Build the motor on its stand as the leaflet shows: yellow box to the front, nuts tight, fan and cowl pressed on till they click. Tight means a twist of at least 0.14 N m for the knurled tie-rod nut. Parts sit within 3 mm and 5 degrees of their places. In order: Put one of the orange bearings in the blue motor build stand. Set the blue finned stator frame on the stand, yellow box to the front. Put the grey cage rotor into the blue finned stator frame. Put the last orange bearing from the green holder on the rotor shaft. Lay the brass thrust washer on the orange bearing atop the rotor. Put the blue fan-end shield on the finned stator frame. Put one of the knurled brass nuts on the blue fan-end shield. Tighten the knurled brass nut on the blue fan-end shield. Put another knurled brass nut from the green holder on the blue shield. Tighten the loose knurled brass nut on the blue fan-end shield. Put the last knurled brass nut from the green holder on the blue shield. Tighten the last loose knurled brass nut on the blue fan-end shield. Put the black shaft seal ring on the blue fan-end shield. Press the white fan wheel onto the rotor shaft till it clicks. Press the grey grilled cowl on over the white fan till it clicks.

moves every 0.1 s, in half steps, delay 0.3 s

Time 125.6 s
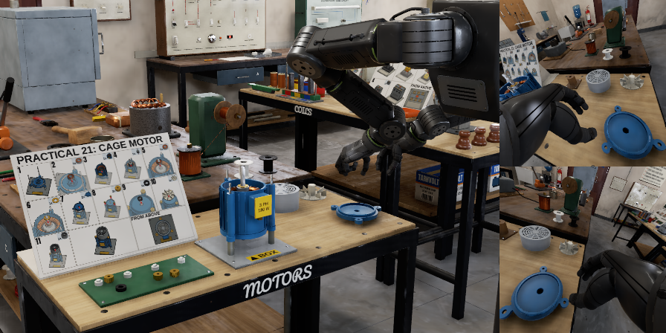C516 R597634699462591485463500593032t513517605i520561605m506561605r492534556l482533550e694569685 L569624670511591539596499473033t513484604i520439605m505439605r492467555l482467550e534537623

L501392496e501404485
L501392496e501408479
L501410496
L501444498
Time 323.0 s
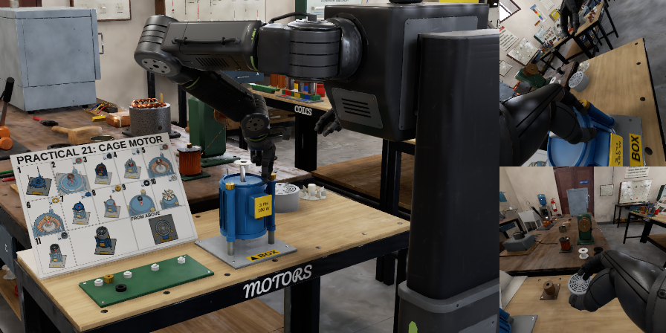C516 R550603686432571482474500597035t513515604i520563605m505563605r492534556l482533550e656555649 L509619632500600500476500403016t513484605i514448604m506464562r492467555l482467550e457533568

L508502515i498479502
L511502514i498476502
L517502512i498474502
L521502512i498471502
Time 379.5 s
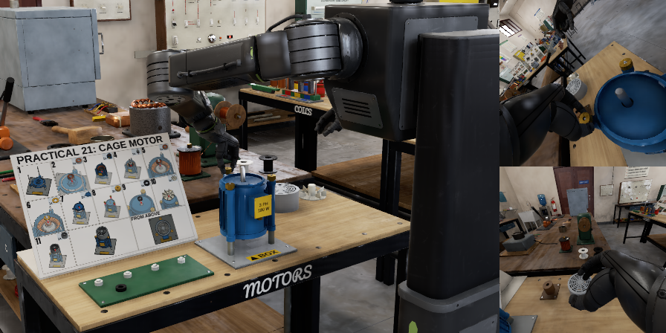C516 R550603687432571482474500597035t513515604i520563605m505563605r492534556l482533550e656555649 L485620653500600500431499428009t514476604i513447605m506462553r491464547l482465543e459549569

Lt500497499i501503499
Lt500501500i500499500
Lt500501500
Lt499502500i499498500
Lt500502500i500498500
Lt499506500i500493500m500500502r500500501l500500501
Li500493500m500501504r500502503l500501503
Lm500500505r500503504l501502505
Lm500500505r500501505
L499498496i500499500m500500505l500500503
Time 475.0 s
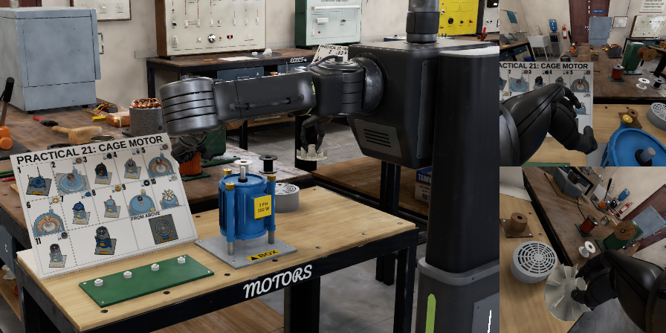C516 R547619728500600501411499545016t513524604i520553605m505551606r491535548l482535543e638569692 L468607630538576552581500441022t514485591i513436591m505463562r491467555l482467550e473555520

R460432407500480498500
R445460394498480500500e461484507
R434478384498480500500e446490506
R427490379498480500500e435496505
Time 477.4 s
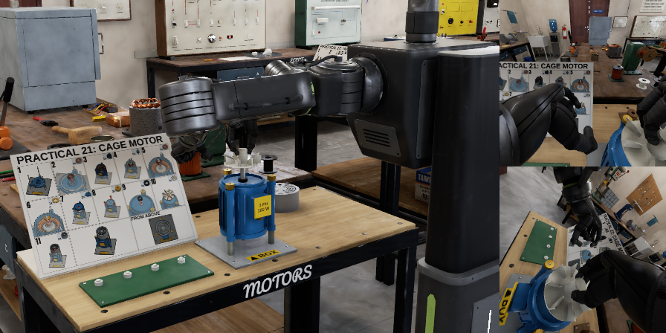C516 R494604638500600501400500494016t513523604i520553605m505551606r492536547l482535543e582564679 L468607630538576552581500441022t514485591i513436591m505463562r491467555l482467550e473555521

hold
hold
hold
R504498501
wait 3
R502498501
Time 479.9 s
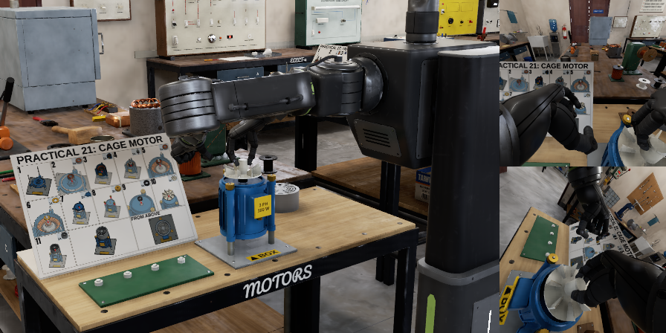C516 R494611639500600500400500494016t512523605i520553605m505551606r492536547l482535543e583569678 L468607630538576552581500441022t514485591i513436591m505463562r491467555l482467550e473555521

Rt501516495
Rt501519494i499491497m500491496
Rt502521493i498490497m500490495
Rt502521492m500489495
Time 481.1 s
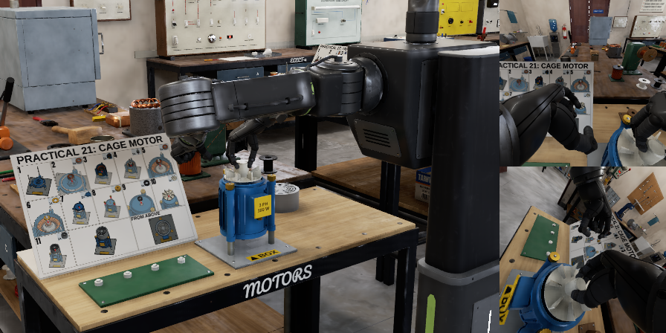C516 R494613639500600500400500494016t513523604i519553605m505551606r492536547l482535543e583570678 L468607630538576552581500441022t514485591i513436591m505463562r491467555l482467550e473555521

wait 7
Rt500515496i499492498m500492497
Rt500504499i500498499m500498499
Rt500499500i500501500m500501500
Rt500499500i500502500m500501500
Rt500499500i499502500m500502500
Rt500498500i499502500m500502500
Rt500495500i500506500m500508500r500500501l500500501
Rt500493500i500509500m500510500r500498503l500499503
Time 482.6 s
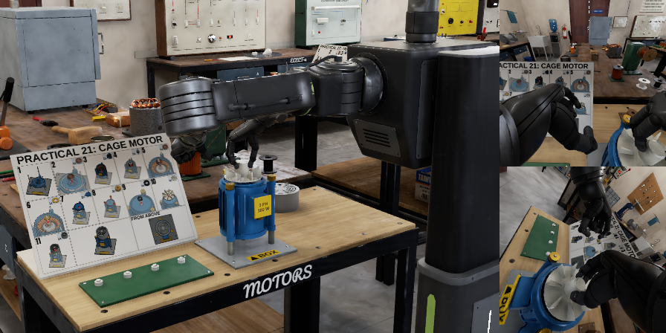C516 R494613639500600501400500494021t513521605i519555606m505553606r492536547l482535543e583570678 L468607630538576552581500441022t514485591i513436591m505463562r491467555l482467550e473555521

Rt500495500i501506500m500508499r500498506
Rt500498500r500499504l500499504
hold
Rr500500502l500500502
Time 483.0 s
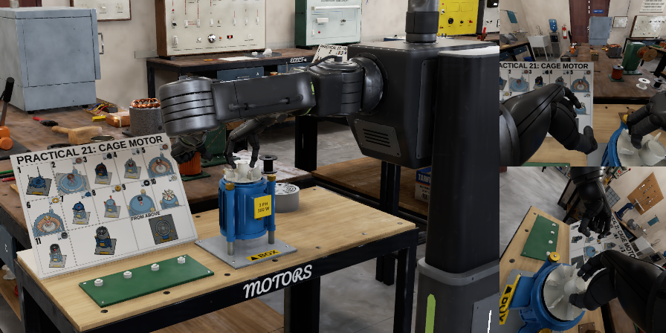C516 R494613639500600501400500494036t513515605i519563606m505563606r492534550l482534545e583569678 L468607630538576552581500441022t514485591i513436591m505463562r491467555l482467550e473555521

Rl500500501
Rr500500502l500500501
hold
Rl501500501
Rr500499501
hold
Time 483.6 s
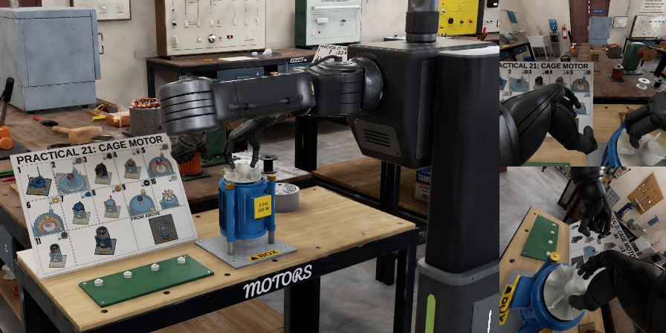C516 R494613639500600501400500494037t513515605i520564606m505564605r492534555l482533549e583569678 L468607630538576552581500441022t514485591i513436591m505463562r491467555l482467550e473555521

hold
R506462507500502500500
R511432520500504500500
R526430551500512500500
R544458582500520500500
R555484606500528500500
R560496615500530500500e575494540
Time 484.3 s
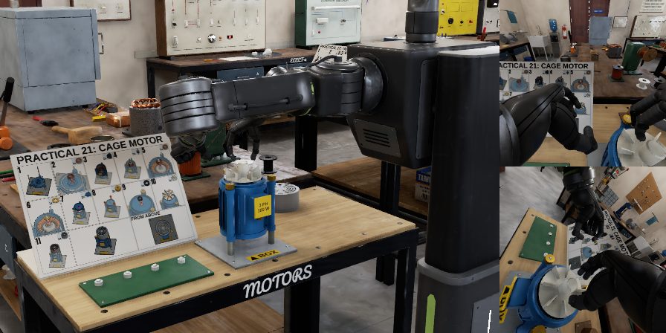C516 R495605642500600501400500496037t513515605i520564606m505564605r492533556l482533549e585566680 L468607630538576552581500441022t514485591i513436591m505463562r491467555l482467550e473555521

R558502618500530500500e576494536
R555506614500530500500
R553518611500530498500
R548532610500530498500
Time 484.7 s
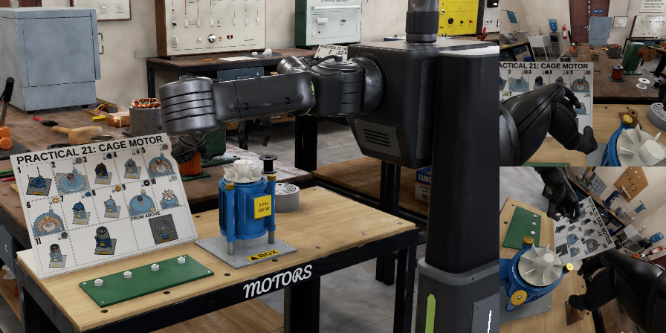C516 R504603661499600500401499513037t513515605i520564606m505564605r492533556l482533549e598564687 L468607631538576552581500441022t514485591i513436591m505463562r491467555l482467550e473555521

R543548607500528500500
R541562605500526500500
R538570602502526500500
R536574601502528500500
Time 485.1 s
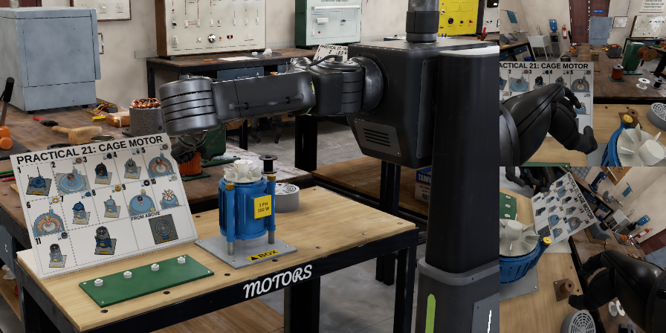C516 R512608679500600500404500530037t513515605i520564606m505564605r492533556l482533549e609567691 L468607630538576552581500441022t514485591i513436591m505463562r491467555l482467550e473555521

R536574601502528500500e524526498
R534574601500528500500e520524497
R536574601502526500500e511526495
R532572595502526501500e509524494
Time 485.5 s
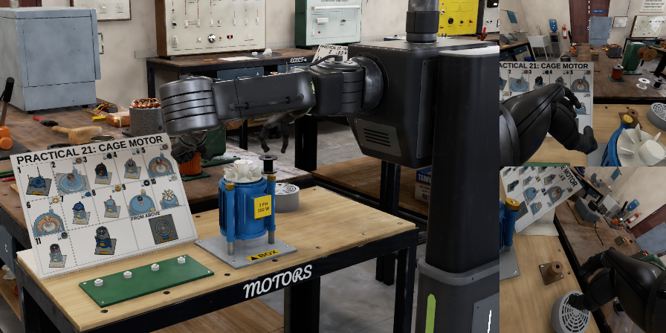C516 R518620697500600500410500544037t513515605i520564606m505564605r492533556l482533549e615572691 L468607630538576552581500441022t514485591i513436591m505463562r491467555l482467550e473555520

R526550566502518501500e503518495
R514526534e499512496
hold
hold
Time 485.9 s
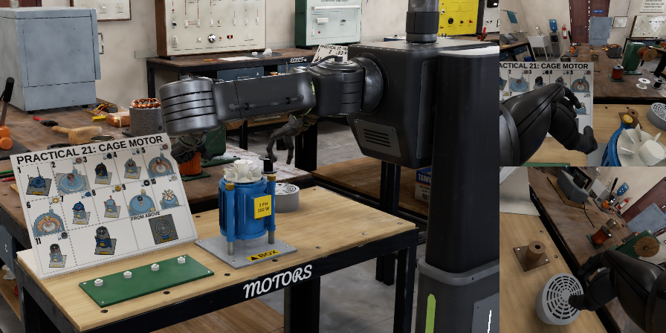C516 R523632713500600500418500557037t513515605i520564606m505564605r492533556l482533549e617576690 L468607630538576552581500441022t514485591i513436591m505463562r491467555l482467550e473555520

hold
R502498500
Rt500499500i500503500
Rt500488501i500515499m500508500r500500505l500499501
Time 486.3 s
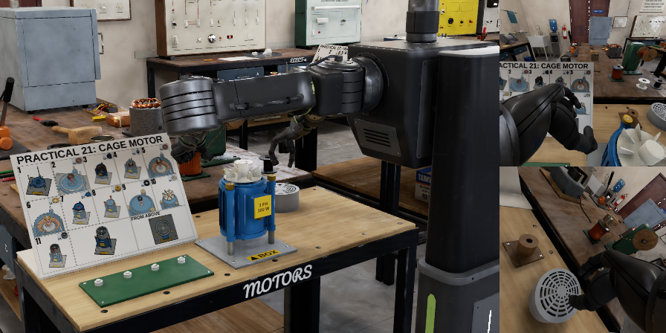C516 R524633714500600500418500558037t513515605i520564606m505564605r492533556l482533549e617576690 L468607630538576552581500441022t514485591i513436591m505463562r491467555l482467550e473555520

Rt498472497i499528495m500521498r499507523l500499514
Rt500463489i498535488m499536491r495538540l497516534
Rt499468486i498529487m498533489r498567529l493552532
Rt501480487i499518489r499566506l490570505
Rm499512492r500536494l494551489
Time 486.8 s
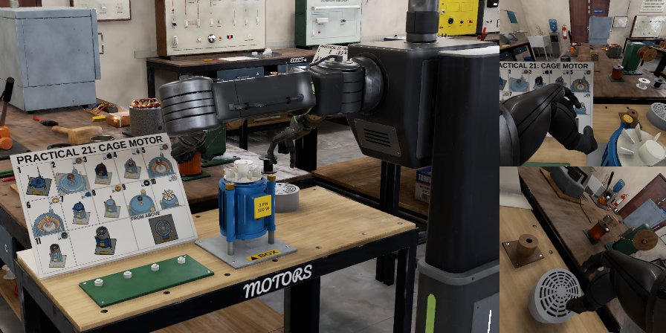C516 R524633714500600500418500558074t512495604i519585603m505579604r490536573l482531559e617576690 L468607630538576552581500441022t514485591i513436591m505463562r491467555l482467550e473555520

Rt501497496i500503497r501514494l500521486
Rm500504497r500507496l501507492
R500514500
R494540501l500503496
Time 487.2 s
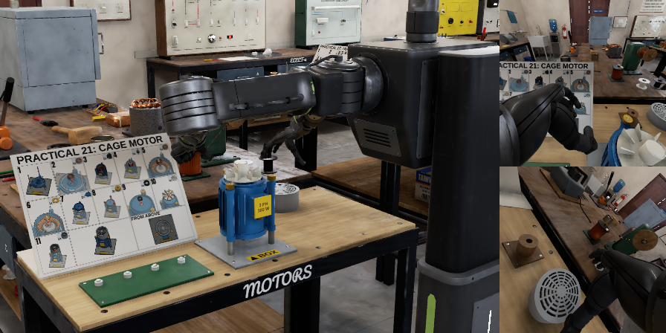C516 R524633714500600500418500558081t512469590i518609590m503608592r490605591l473600576e617576690 L468607630538576552581500441022t514485591i513436591m505463562r491467555l482467550e473555520

R491564504
R489576507
R491574504500500500500
R494562501
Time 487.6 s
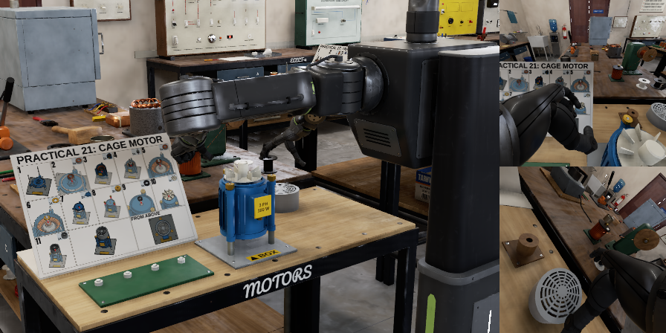C516 R523637714500600500418500558081t513469589i518610589m503611591r490611588l474605570e615579689 L468607630538576552581500441022t514485591i513436591m505463562r491467555l482467550e473555520

R498550500
R500542500
R502538500
R504536499
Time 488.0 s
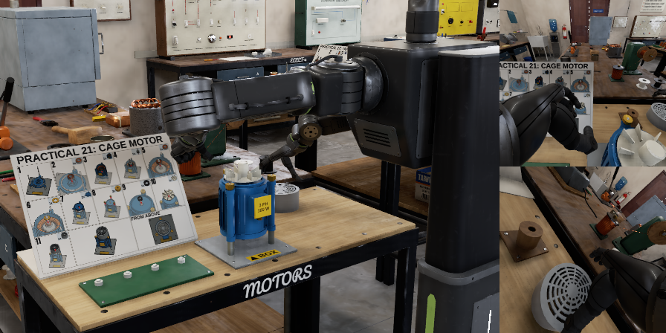C516 R521649715500600500418501558081t513469589i518610589m503611591r490611588l474605569e611584686 L468607630538576552581500441022t514485591i513436591m505463562r491467555l482467550e473555520

R502530500
hold
R502506500
hold
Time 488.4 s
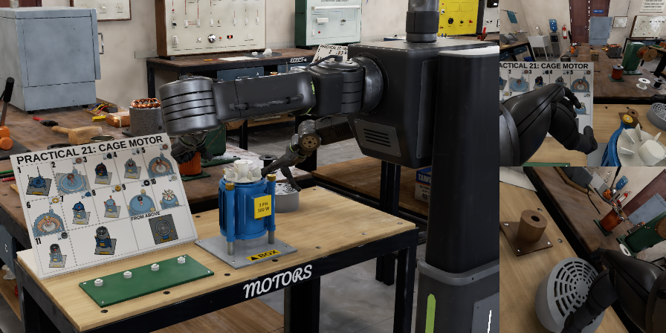C516 R521655715500600500418500558081t513469589i518610589m503611591r490611588l474605569e609587684 L468607630538576552581500441022t514485591i513436591m505463562r491467555l482467550e473555520

hold
hold
Rt500505505i500495505m500495505r500495504l501496505
hold
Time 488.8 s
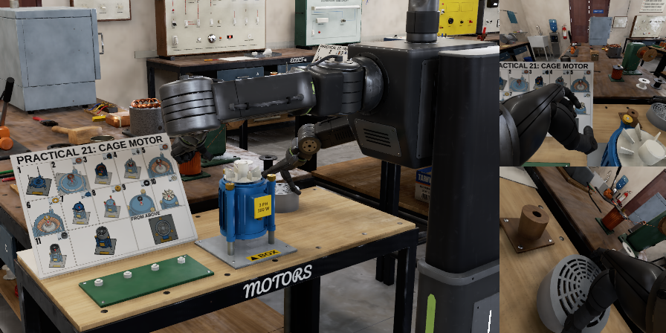C516 R521657715501600500418501558081t513468588i518610589m503611591r490611588l474605569e609588683 L468607630538576552581500441022t514485591i513436591m505463562r491467555l482467550e473555521

Rm500495504r500495504
Rt500499499i500494504m500494504r500495504l501497503
Ri500494504m500494504r500495504l501497503
R502502500i500495504m500494504r500495504l501497503
Ri500499501m500495504r500494504l501498503
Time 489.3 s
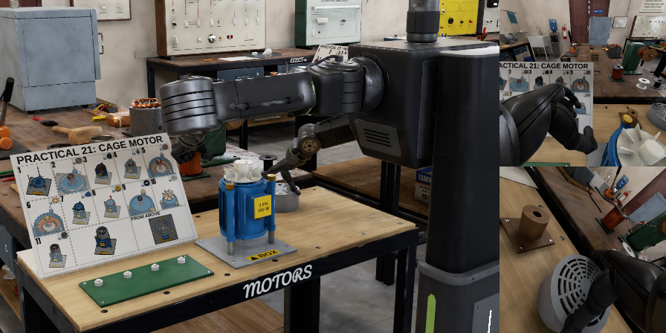C516 R521657715501600500418501558081t513470590i518604595m503604596r490605593l475601575e609588683 L468607630538576552581500441022t514485591i513436591m505463562r491467555l482467550e473555521

Ri500501499m500495503r500494504l500497503
Rt500501501i500497502m500499500r500494503l500495505
Rt500504503i500494503m500498500l500494505
Rt500507505i500492504m500497500
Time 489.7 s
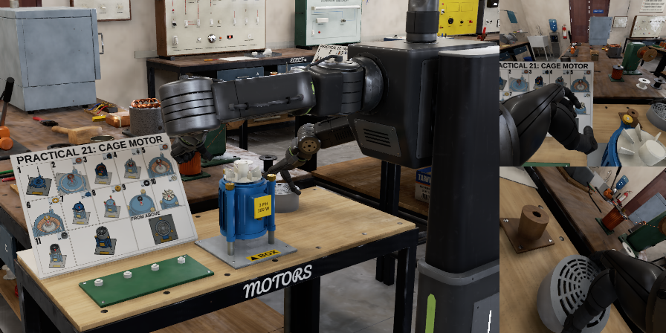C516 R521657715500600500418500558081t512468589i518602597m503599601r490597598l476597579e609588683 L468607630538576552581500441022t514485591i513436591m505463562r491467555l482467550e473555521

Rt500504503i499495502r500498501
hold
Rr500497501
R507502496i500496502 L504494499
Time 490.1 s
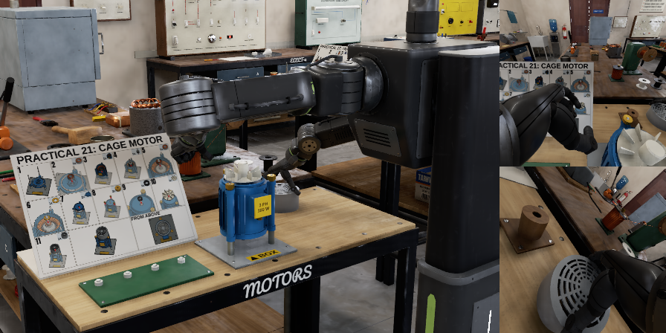C516 R521657715501600500418501558081t513470591i518600598m503599600r489597599l476591584e609588683 L468607630538576552581500441022t514485591i513436591m505463562r491467555l482467550e473555521

R522502487e522498507 L507474503
R541502474e546500512 L511450504
R555502465t499502501m500497501e562502512 L516432507
R562502459e568504509 L523430509
R562502459 L532440513500502500500
R562502459 L543452517498504500500
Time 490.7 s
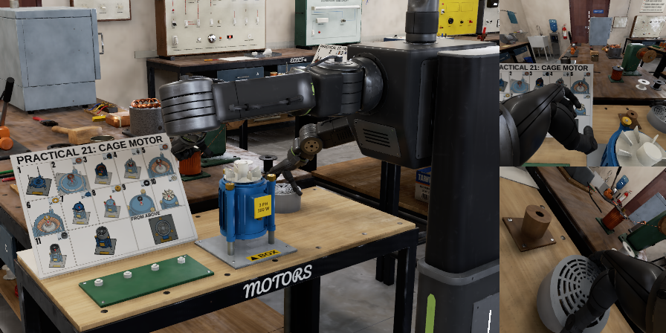C516 R524657713501600500418500558081t513470591i518600598m503599600r489596599l476591584e615587685 L468602631538576552581500441022t514485591i513436591m505463562r491467555l482467550e473555520

R560502459 L554464520
R560502459 L565474522499506502500
R560502459 L571480524499506502500
R562502457 L576484526499508502500
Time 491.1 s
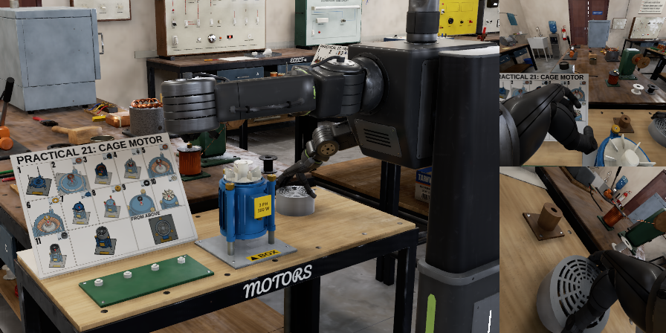C516 R534657706500600500418500558081t512470590i518599598m503598600r489596599l476591584e626588686 L474592633538577551580500440022t514485591i513436591m505463562r491467555l482467550e472554521

R562502457 L576486526498508500500
R560502457 L576486526498506500500
R560502459 L576486526498506500500
R558502460 L571486524499506502500
